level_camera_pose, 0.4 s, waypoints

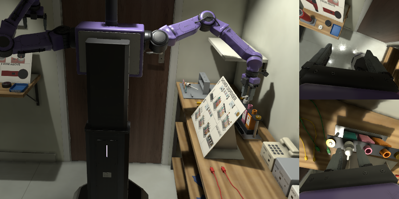R 579 661 1564, -1 100 0, 44 1 -90, 41. L -631 375 1766, -15 90 41, 97 7 21, 94. Base. Camera 828, 2 41 91, 100 -5 0
R645665641499600500544501410041 L342594691485590541597507521094 B500500500

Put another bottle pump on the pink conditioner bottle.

R634644640489598516574519436056
